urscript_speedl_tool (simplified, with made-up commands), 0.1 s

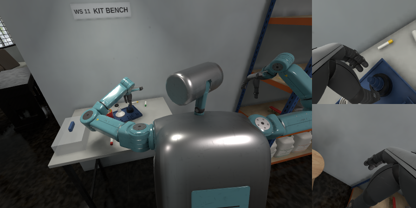R 528 393 722, 0 100 0, -6 0 100, 96, tips 15 -12 123, 21 106 124, 4 106 125. L -222 536 870, 1 100 0, 48 -1 -88, 57, tips 15 -11 124, 24 -83 126, 7 -83 125. Base. Camera 616, -2 53 85, 100 4 0

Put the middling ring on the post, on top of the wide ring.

right: speedl(in_tool([0.000, 0.000, 0.000, 0.00, 0.00, 0.00]), a=5)
right: rq_move(0)
right: set_thumb([0.000, 0.000, 0.000])
right: set_index([0.000, 0.000, 0.000])
right: set_middle([0.000, 0.000, 0.000])
left: speedl(in_tool([0.092, 0.090, -0.042, 0.00, -0.01, 0.61]), a=5)
left: rq_move(104)
left: set_thumb([0.000, 0.000, 0.000])
left: set_index([0.000, 0.000, 0.000])
left: set_middle([0.000, 0.000, 0.000])
set_base([0.000, 0.000, 0.00])
